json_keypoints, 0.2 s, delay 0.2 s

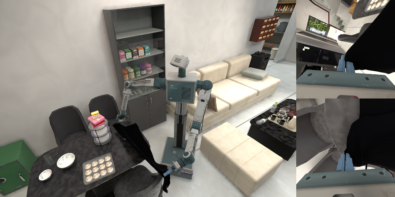R 188 -788 851, -4 -54 -84, 75 54 -38, 3. L 861 -16 1103, 61 -72 -34, -46 2 -89, 3. Camera 1448 114 2162, -79 -28 -55, -28 96 -8
{"right": {"points": [193.1, -723.5, 952.1, 179.7, -794.2, 855.4, 196.7, -782.1, 846.8]}, "left": {"points": [788.3, 70.1, 1143.3, 856.0, -15.8, 1092.6, 866.5, -16.4, 1112.9]}}

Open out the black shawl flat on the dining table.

{"right": {"points": [209.1, -753.8, 925.7, 212.4, -828.0, 830.9, 228.0, -817.0, 824.9]}, "left": {"points": [803.3, 42.1, 1141.8, 874.0, -42.9, 1094.1, 883.2, -43.0, 1112.2]}}
